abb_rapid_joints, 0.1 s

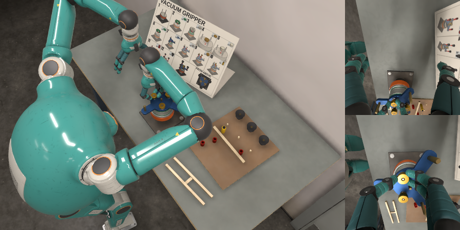R joints 119 36 -66 106 -76 97 -89, 377 34 146, 0 0 -100, 99 13 0, 16, tips 0 -17 145, 12 15 146, -12 16 147. L joints 125 85 -80 125 -65 91 72, 384 218 164, -1 0 -100, 100 9 -1, 126, tips 0 84 140, 12 -83 141, -12 -83 141. Torso joints 418. Base. Camera 63 -672 1284, 25 44 -86, 87 -50 0
T_ROB_R: MoveAbsJ [119.4,36.2,-65.6,106.4,-76.2,97.4,-89.3], vmax, fine, tool0;
T_ROB_R: g_MoveTo 15.6;
T_ROB_R: Set_thumb [0.0,-17.4,144.9];
T_ROB_R: Set_index [11.5,14.7,146.0];
T_ROB_R: Set_middle [-11.5,15.8,146.8];
T_ROB_L: MoveAbsJ [125.3,85.1,-80.3,125.3,-65.2,90.7,72.4], vmax, fine, tool0;
T_ROB_L: g_MoveTo 126.1;
T_ROB_L: Set_thumb [0.0,83.8,140.3];
T_ROB_L: Set_index [11.5,-82.9,141.3];
T_ROB_L: Set_middle [-11.5,-82.9,141.2];
Set_torso [417.6];
Set_base [0.0,0.0,0.0];

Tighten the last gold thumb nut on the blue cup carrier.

T_ROB_R: MoveAbsJ [121.6,36.9,-67.6,106.2,-74.7,95.6,-72.3], vmax, fine, tool0;
T_ROB_R: g_MoveTo 0.9;
T_ROB_R: Set_thumb [0.0,5.5,133.9];
T_ROB_R: Set_index [11.5,-2.3,139.0];
T_ROB_R: Set_middle [-11.5,-4.2,137.8];
T_ROB_L: MoveAbsJ [125.5,85.2,-80.1,125.3,-65.1,90.9,72.5], vmax, fine, tool0;
T_ROB_L: Set_thumb [0.0,84.3,140.6];
T_ROB_L: Set_index [11.5,-82.3,141.5];
T_ROB_L: Set_middle [-11.5,-82.6,141.6];
Set_torso [416.5];
Set_base [0.0,0.1,0.0];
